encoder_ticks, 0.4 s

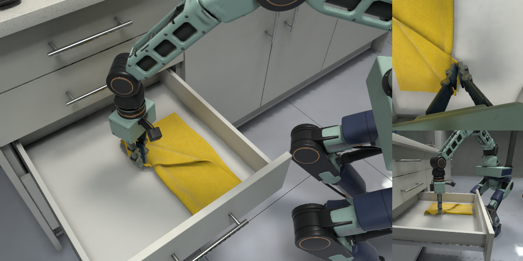R joints -13 65 -8 71 11 44 27, 635 85 518, 1 0 -100, 42 91 0, 5. Torso joints 130. Camera 417 641 1302, 9 -65 -76, -99 -13 0
1904,2791,1956,2856,2169,2549,2352,5,130

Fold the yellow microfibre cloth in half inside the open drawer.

1919,2743,1957,2902,2149,2548,2303,7,130
